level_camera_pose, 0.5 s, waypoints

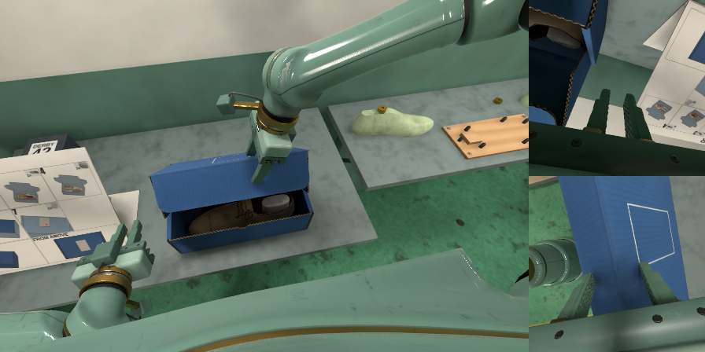R -21 415 296, -30 95 -5, -20 -1 98, 61. L -280 483 179, -21 43 88, -96 5 -26, 20. Base. Head -12 57. Camera 670, 0 84 54, 100 0 0
R495604324470595495480499598061 L430621295479543588404505474020 B500500500 E500500

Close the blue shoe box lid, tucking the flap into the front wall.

R496612318464591520481472594052 E499500
